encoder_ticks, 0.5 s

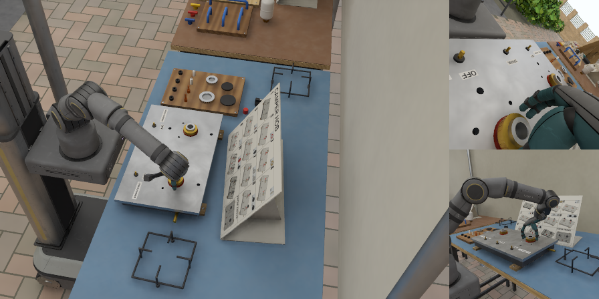R joints 42 36 16 71 19 97 -130, 443 -151 64, 0 0 -100, -20 98 0, 62, tips 13 2 105, 20 76 105, 5 76 105. Torso joints 460. Base. Camera 713 -1008 1229, -9 65 -76, 98 17 3
2522,2462,2231,2858,2265,3153,573,62,13,2,105,20,76,105,5,76,105,460,0,0,2048

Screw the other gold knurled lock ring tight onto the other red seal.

2521,2462,2231,2860,2265,3150,574,47,13,9,105,20,67,105,5,67,105,460,0,0,2048
